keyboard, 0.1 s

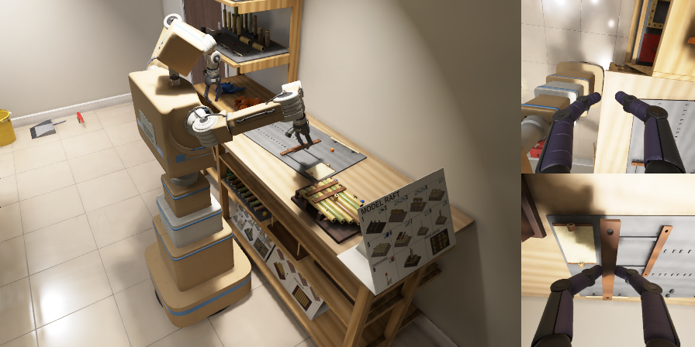R 211 882 1389, 25 95 18, -59 0 81, 14, tips 0 -15 145, 0 16 146. L -245 821 1731, -7 100 4, 75 3 66, 20, tips 0 19 146, 0 -18 146. Base. Camera 1010, 0 60 80, 100 -1 0

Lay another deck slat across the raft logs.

R> d5 r2 s25 x14 L> x1
